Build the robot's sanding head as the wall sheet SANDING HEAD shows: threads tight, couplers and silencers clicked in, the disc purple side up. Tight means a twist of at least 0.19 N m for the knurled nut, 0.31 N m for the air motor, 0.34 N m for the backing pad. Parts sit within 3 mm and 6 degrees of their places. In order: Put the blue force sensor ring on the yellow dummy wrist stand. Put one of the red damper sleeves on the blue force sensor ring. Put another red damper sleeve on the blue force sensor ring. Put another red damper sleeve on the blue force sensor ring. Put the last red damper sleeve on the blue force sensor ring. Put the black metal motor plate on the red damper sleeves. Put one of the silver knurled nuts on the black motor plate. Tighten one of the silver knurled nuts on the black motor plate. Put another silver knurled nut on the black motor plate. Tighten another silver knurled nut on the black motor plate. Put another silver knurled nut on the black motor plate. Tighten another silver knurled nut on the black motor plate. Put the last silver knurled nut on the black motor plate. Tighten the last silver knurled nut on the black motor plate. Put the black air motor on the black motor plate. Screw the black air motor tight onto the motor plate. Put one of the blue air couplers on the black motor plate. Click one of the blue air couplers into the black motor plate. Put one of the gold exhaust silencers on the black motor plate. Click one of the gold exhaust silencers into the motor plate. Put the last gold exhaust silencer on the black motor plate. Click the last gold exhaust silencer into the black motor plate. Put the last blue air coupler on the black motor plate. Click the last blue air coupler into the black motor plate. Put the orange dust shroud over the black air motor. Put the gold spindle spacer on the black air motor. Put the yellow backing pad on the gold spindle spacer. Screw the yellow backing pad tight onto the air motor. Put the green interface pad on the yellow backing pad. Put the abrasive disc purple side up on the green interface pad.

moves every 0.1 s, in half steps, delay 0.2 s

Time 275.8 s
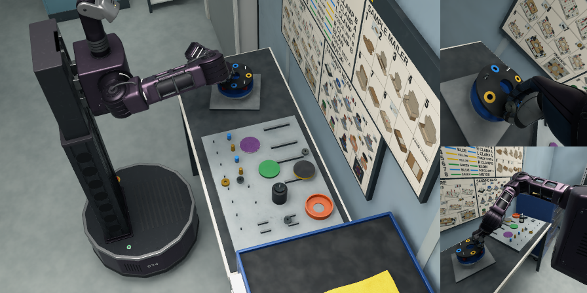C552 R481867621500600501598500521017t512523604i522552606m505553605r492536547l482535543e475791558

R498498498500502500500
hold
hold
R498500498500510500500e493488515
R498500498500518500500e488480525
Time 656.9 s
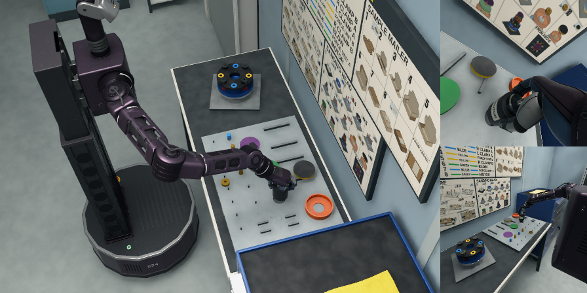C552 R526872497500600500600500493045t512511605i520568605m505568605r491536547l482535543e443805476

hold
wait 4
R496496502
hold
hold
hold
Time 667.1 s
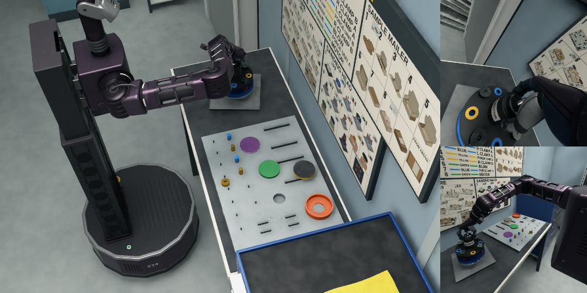C552 R492857630499600500568500574045t511511604i520568605m505568605r491536547l482535543e478795548

R498498502500574500500e487484561
R496498502500574500500e478462570
R498498502498576500500e469450582
R498498504498576500500e465456581
R498498502498574500500e466476573
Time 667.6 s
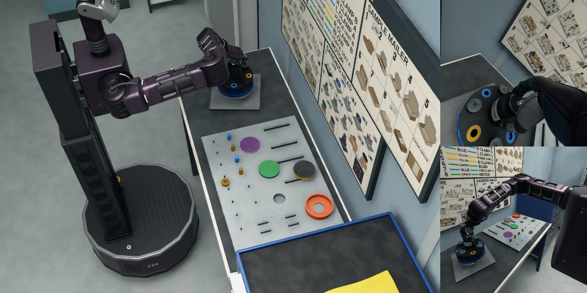C552 R492857629499600501598501519045t511511604i520568605m506568605r491536547l482535543e474789563

R498498502498574500500e460478573
R498498502498574500500e451474578
R498498502500572500500e447474578
R500498502500560500500e453484562
R500498502500546500500e464494547
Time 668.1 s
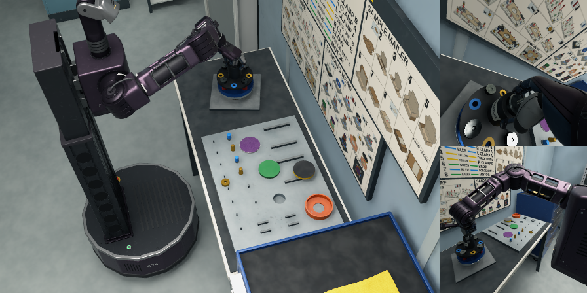C552 R492857629500600500590500456045t511511604i520568605m506568605r491536547l482535543e463783581

R500498500500526500500t506528493e480498526
Re491498511
hold
R500498502
hold
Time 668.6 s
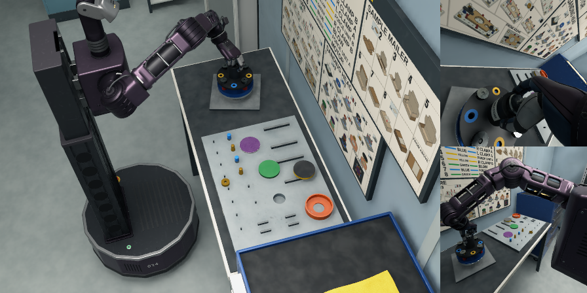C552 R491857629500600500574500433045t512511604i519568605m506568605r491536547l482535543e459782588

R500502502t502515498i499492499m500493498
Rt500499500i500499500m500499500
Rt500498500i500502500m500502500
Rt500496500i500504500m500504500
Rt501491500i500510500m500509500r500500501l500500501
Rt501492500i500508500m500508500r500497503l501498502
Rt500497500i500502500m500503500r500498505l500498504
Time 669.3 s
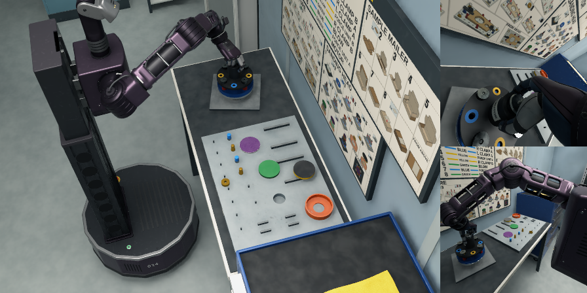C552 R492858630500600500574500433056t512505604i519574606m505573605r491536547l482535543e459782588

Rt500501500r500499503l500499503
R498498500500490500500t500502500r500500502
R498498500500472500500m500499500r500500502l500500501e518496475
R498500498500446500500l500500501e536500451
R498502498500422500500r500500502l500500501e552510426
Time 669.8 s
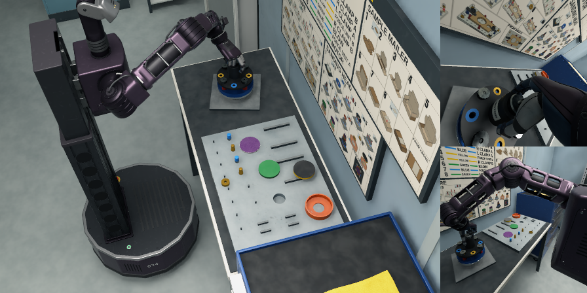C552 R492858630500600500580500440061t513502604i519576606m505576605r492533552l482533547e460781586

R498500500500408500500r500500502l500500501e560522411
R498498502502404500500r500500502l501500502e552518410
R500498500502404500500l501500502e535506417
R498500500500404500500e529508418
R496500500500402500500e529520414
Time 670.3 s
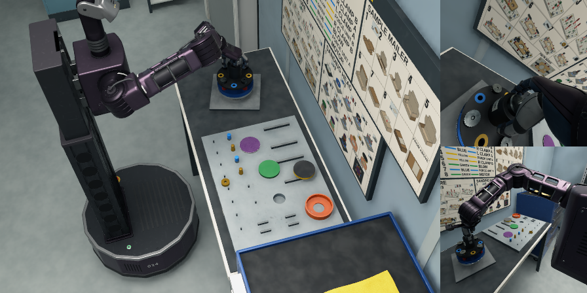C552 R492858630500600500599500512061t513502604i519576606m505576605r492533555l482533549e472784566

R498498500500404500500
R500500498502406500500
R498502498500408502500
R498500500500416502500
R500496502502432500500
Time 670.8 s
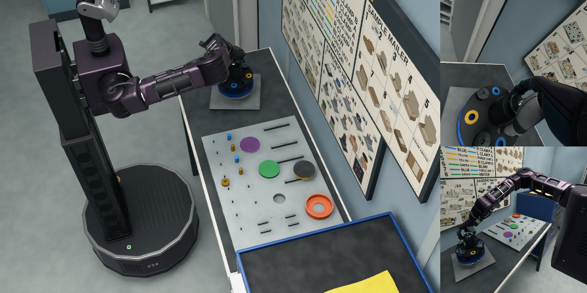C552 R492858630500600499557501582061t513502604i519576606m505576605r492533555l482533550e476787549

R500498502502452500500
R498500502502476500500
R498500502500492500500
hold
R498498502500500500500
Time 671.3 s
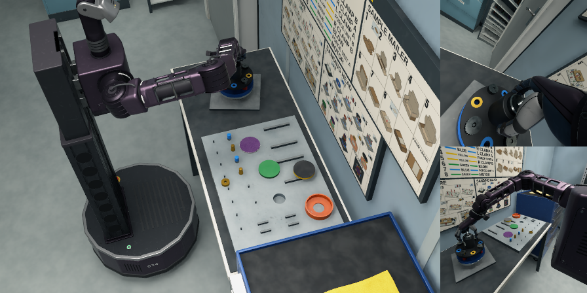C552 R492858630500600500524500597061t513502604i519576606m505576605r492533555l482533550e477789546

hold
Rt500504500i500498500m500497500
R498500500t500505500i500496500m500495500
Rt500505500m500495500
Rt500505500i500496500m500495500
Rt500505500i500496500m500495500
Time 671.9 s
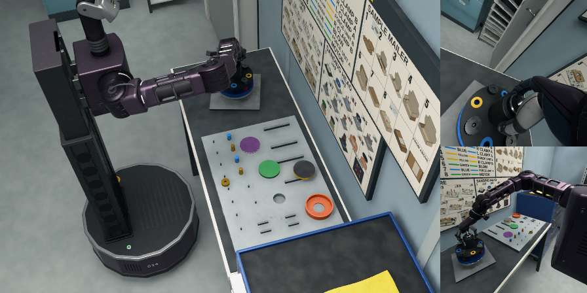C552 R492858630500600500524500597053t513507604i519573606m505571605r492533555l482533550e477790546

Rt500504500i501496500m500499500
Rt500499500i501496500
R498500502500512500500t500503500i500499500m500498499
R498500502500526500500t500513499i499495500m500492499r500500499l500500499
R496500500498546500500t501522497i499491499m500489498r500500497l500500498
R496500500498562500500t503525495i499489498m500488497
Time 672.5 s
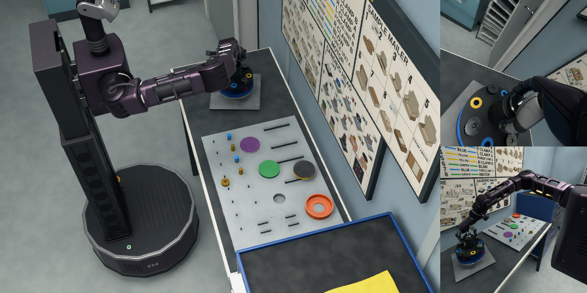C552 R492858630499600500532500595047t512509604i520569606m505569605r492533555l482533550e476788547

R498500502500572500500t504525495i499487498m499486497l500500498
R498498504500574500500i498487498r500500498l501500498e500514524
R498498502500574500500r500500498e502520530
R498500502500574500500r500500498l500500498
R498500502500574498500
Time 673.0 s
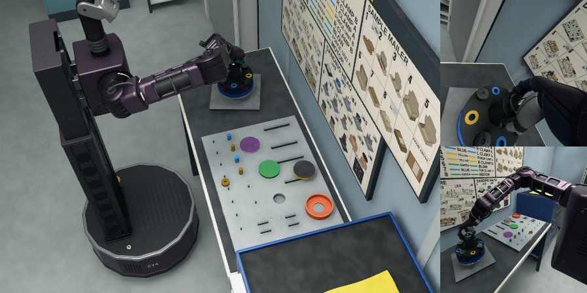C552 R492858630499600500579501561045t513511605i520568605m505568605r492533551l483533546e476787553

R498498502500574498500r500500498l500500498e483492561
R498500502500574500500e474484566
R498500502500574500500e472488566
R498498502498574500500m501488497r500501499l500501499e479506560
R500500502498572500500e473498564
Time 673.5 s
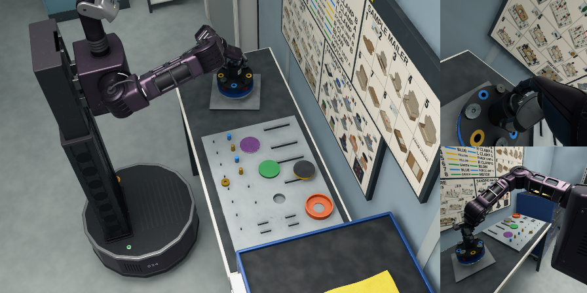C552 R492858630500600501600500501045t513511605i520568605m504568605r492533549l482533544e471786567

R498500502500574500500e458480573
R498500502500574500500e446474576
R498500502500562500500r500501499l500501499e451482564
R498498502500548500500e460490549
R498498500500528500500e475496530
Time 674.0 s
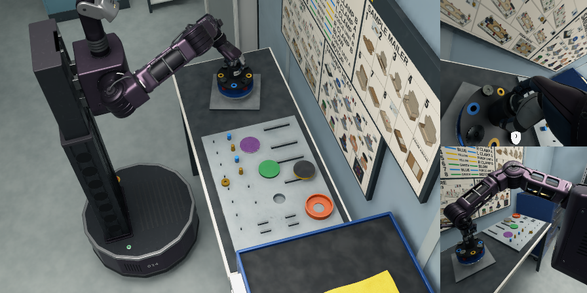C552 R492858630500600500582500443045t512511605i520568605m505568605r492534548l482534543e462782584

hold
Rr499501499
hold
hold
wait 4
Rt502516498i499493500m500492499
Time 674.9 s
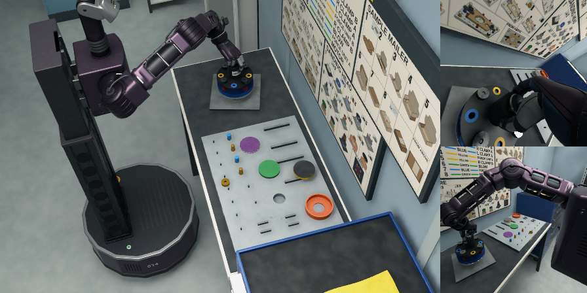C552 R491858630500600501574500433047t512509605i520569605m505569606r491536547l482535542e459782588

Rt500503500i500499500m500499500
R500500500t500498500i500502500m500502500
Rt500496500i500503500m500503500
Rt500492500i500507500m500507500r500499501l500500501
Rr501498503l501498502
Rt500497500i500503500r500499505l500499503
Rm500501500l501498503
R496498500500492500500r500500502l500499504
R496498500500476500500r500500502e516496479
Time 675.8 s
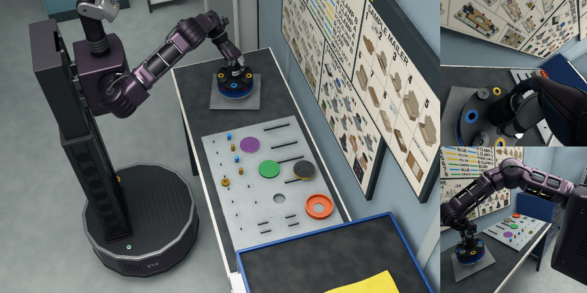C552 R492858630500600500574500433061t512502605i520576605m505576606r492534550l482534544e459782588

R498500498500452500500l500500503e532500456
R500500498500428500500r500500502e550508432
R498500500500410500500r500500502e557518412
R498498500502404500500e554520408
R498500500502404500500r500500501e539510415
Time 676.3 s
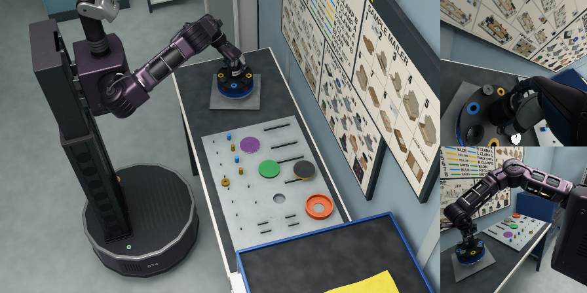C552 R492858629500600500591500459061t512502605i520575605m505576606r491534553l482533549e464782580

R498498500500404500500r500500501e531506418
R498500500500402500500e529518416
R498500500500402500500e523520420
R498500500502404500500e513512435
R498500500500406502500
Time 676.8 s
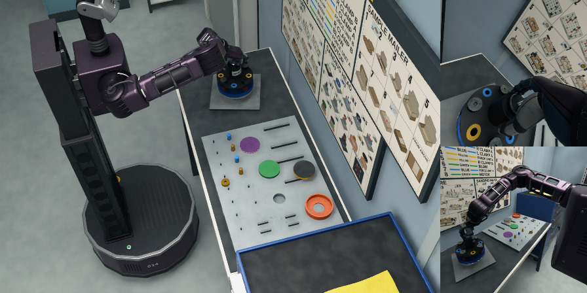C552 R492858630500600499587501549061t512502605i520575605m505576606r491534555l482533550e475787554

R498500500500414502500
R500498502502430500500
R502498502502448500500
R500498502502470500500
hold
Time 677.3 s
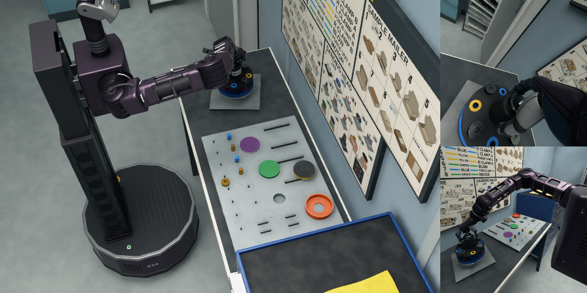C552 R492858630500600499532501595061t512502605i520575605m505576606r491534555l482533550e477789546

hold
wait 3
R498500500
hold
hold
R498500502m500499500
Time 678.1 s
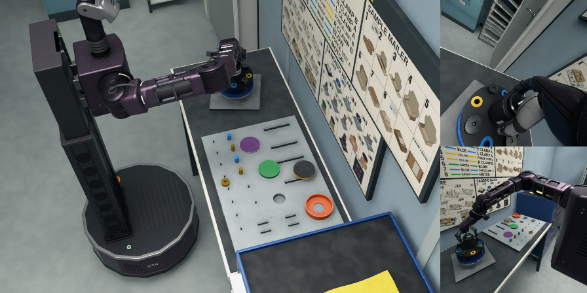C552 R492858630500600500524500597061t512502605i520575605m505576606r491534555l482533550e477790545

Rt500503500i500496500m500495500
R498500502
Rt500503500i500496500m500495500
Rt500503500i500495500m500495500
Rt500503500m500495500
Rt500503500i500495500m500500499
Rt500504500i500501500m500501500
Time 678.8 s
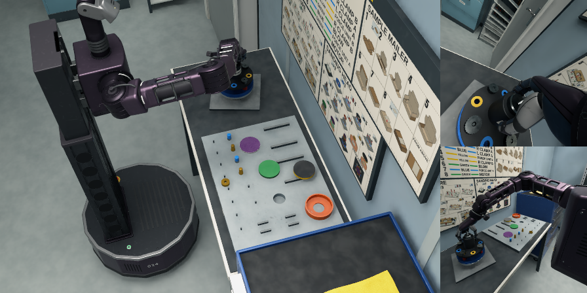C552 R492858630500600500524500597051t512506605i520570605m505570606r491534555l482533550e477790545

hold
R498498500500508500500t500505500i499496500m500496500
R498498502500522500500t501513499i499489499m500491498r500500498l500501498
R496500502498542500500t502522496i498485498m500486497l501500498
R496500500498560500500t502523496r500500498l501500498
R496500500500570500500t503524495i498485498m500486497r500500498l501500498
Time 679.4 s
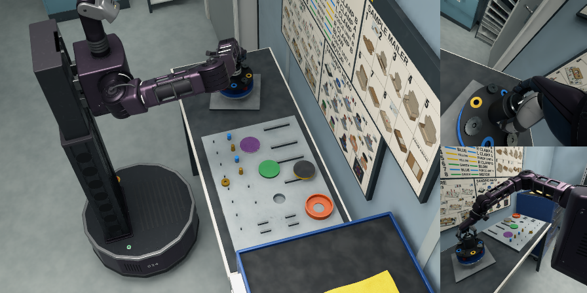C552 R492858630499600500534500594046t512510605i520568605m505569605r491534554l482533548e476787547

R498500500500574498500r500500498e500510522
R498498500500574498500r500500498l500500498e502522528
R498500500500574500500m499486497r500500498l500500498
R498500502500574500500
R496498502500574500500m499487497r500500498l500501498e485492559
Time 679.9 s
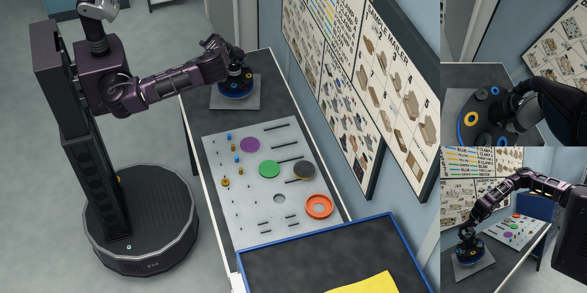C552 R492858630500600500578500563045t512510605i520568605m506568605r492534552l483533546e476787552

R496500502500574500500e479486564
R498500500498572500500e474486566
R498498500498572500500i499487498r500501498l500501499e479506558
R498500500500572500500e475500562
R498500500500572500500e462482569
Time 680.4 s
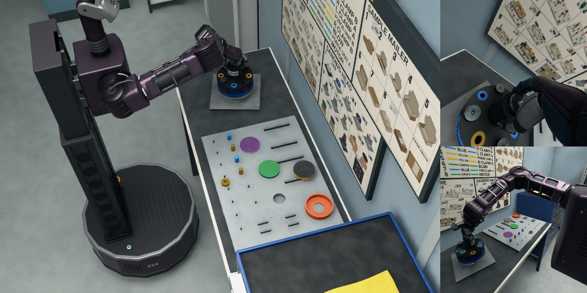C552 R492858629500600501600500503045t512510604i520567606m504567605r492534549l482534544e472786567

R498500500500572500500e450474576
R498500502500564500500e450482568
R498498502500550500500e460490553
R498498500500530500500e475496534
R498500500500514500500
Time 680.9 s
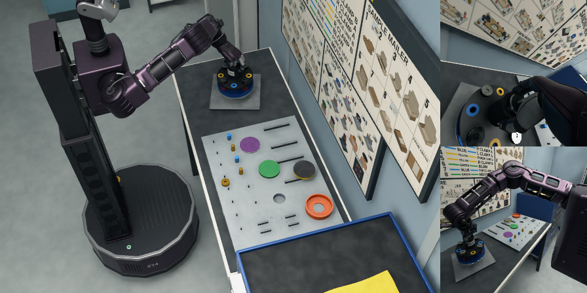C552 R492858629500600501581500441045t512509604i521567605m504567605r492535547l482535543e460782586

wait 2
Rt502518498i498491499m501492499r500501500
Rt501505500i500497500m500498500
Rt500499500i500501500m500501500r500499500
Rt500497500i500503500m500503500r500499500
Rt500495500i500505500m500505500
Rt501493500i499509500m500508500r500500502l500498502
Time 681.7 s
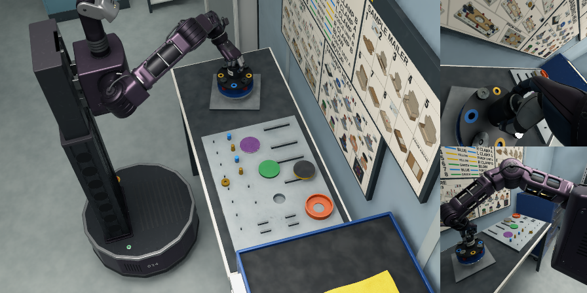C552 R492858629500600501575500433048t512507604i521568606m504569606r492535548l482535543e459782587

Rt501496500i499506500m500506500r500499505l500498505
Rt501499500m501503500r500500504l500499503
R498498500500496500500m501500500r500500502l500500502
R498498500500480500500t500501500i500499500r500500502l500500501e511496485
R498498500500458500500e527498464
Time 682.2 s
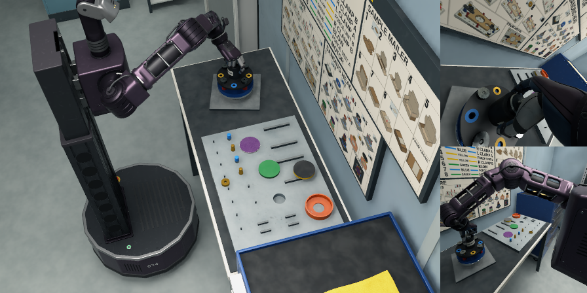C552 R492858629500600501575501434062t513502605i520576606m505576606r492534552l482533547e459782587

R498500500500432500500l500500501e543506437
R498500500500412500500r500500502l501500503e555518416
R498500500500404500500e556522408
R500498500502404500500e543510413
R498498500502404500500e531502418
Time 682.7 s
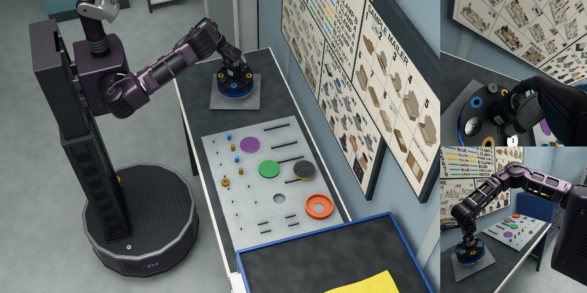C552 R492858629499600500599501488061t513503605i520575606m506576606r492534555l482533550e469784571

R496500500500404500500e529516416
R498500500500402500500e525522418
R500500500500402500500e516514429
R498500498500406502500e508502449
R498500500500412502500
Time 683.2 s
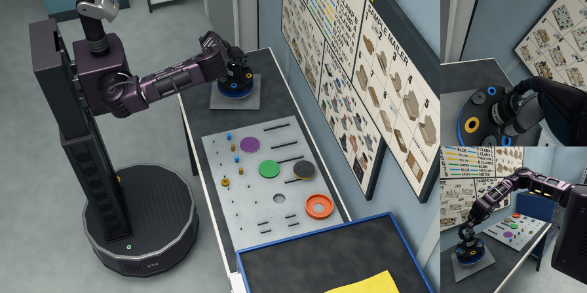C552 R492858630500600499574501567061t513503605i520575606m506576606r492534555l483533550e476787552

R500498502502426500500
R500500502504444500500
R500498502502466500500
hold
hold
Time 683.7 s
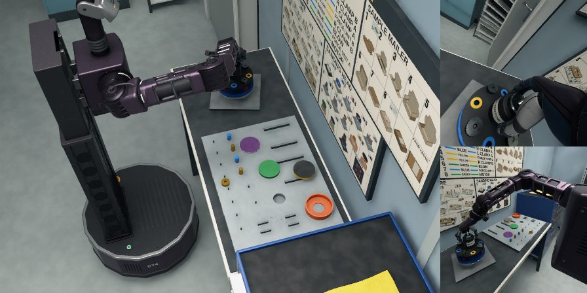C552 R492858630500600500525500597061t513503605i520575606m506576606r492534555l483533550e477790546

hold
Rt500505500i500496500m500495500
hold
Rt500505500m500495500
Rt500504500i500496500m500495500
Rt500504500i500496500m500495500
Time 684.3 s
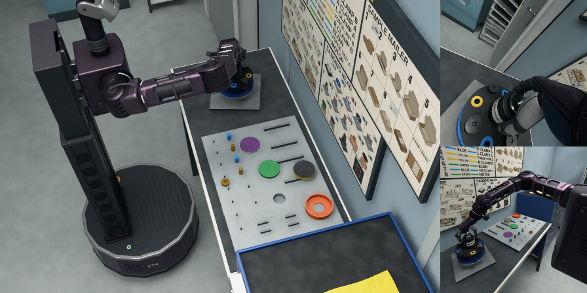C552 R492858630500600500524500597054t513506605i520572606m506572606r492534555l483533550e477790546

Rt500504500i500496500m500499500
R498500500500506500500t500504500i500499500m500497499
R498500500500520500500t501514498i499495499m500493498r500500498l500500498
R498500500500538500500t502522496i499490499m499488497
R496500500498556500500t502524496i499488499m499487497r500500497l500500498
R496500502498568500500t502524495i499486498m499485497l500500498
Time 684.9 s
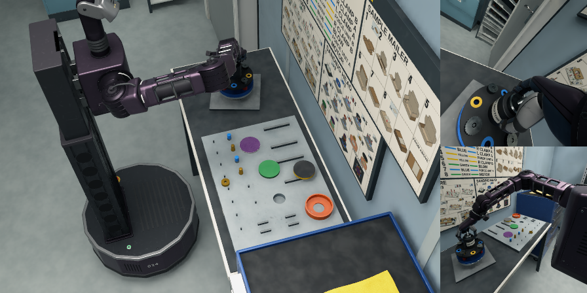C552 R492858630500600500533500594046t512510604i520569605m506569605r492534554l483533549e476787547

R498500502500572500500r500500498
R498500502502574500500r500500498l500500498e500520526
R498500502500574500500t503525495m500486497r500500498e499520534
R498500502500574500500
R498500502500574500500m500487497r500500498l500501498e485496557
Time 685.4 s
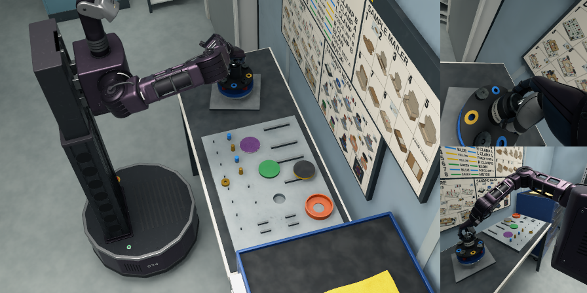C552 R492858630499600500580500560045t512511604i520568605m505568605r492534551l482533546e475788554

R498500502500574500500e481490563
R498500502498574500500e474484568
R500500502498574500500i498488499r499501499l500501499e479502562
R500500502500574498500e475502562
R500500500500574500500e464486567
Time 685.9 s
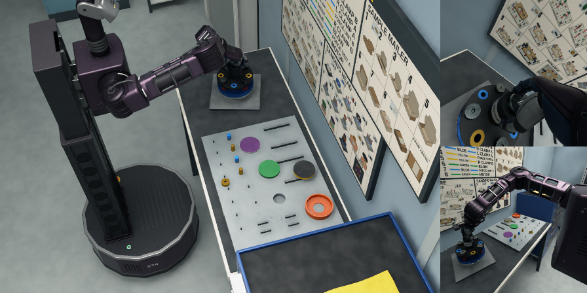C552 R492858629499600500600501500045t512510605i520568605m505567605r492534549l482534544e471786569

R500500500498572500500e450474576
R500500500498566500500t504526495r500501499l500500499e448480570
R500500500500554500500e457488555
R500500500500536500500e471494538
R500500500500518500500e484498519
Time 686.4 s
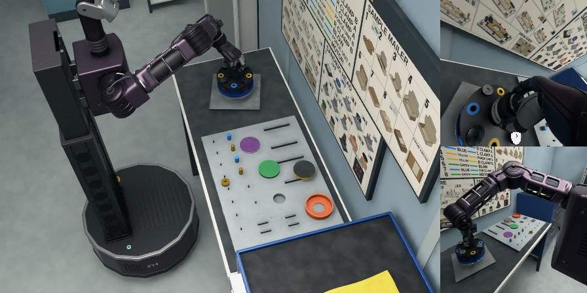C552 R492858629500600500582500442045t512510605i520568605m505567605r491535547l482535543e461783585

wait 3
Rt503521497i499491499m500490498r500501500
Rt501508500i500496500m500496500
Rt500499500i500501500m500501500r500499500
Rt500498500i500503500m500503500r500499500
Rt500496500i500505500m500505500
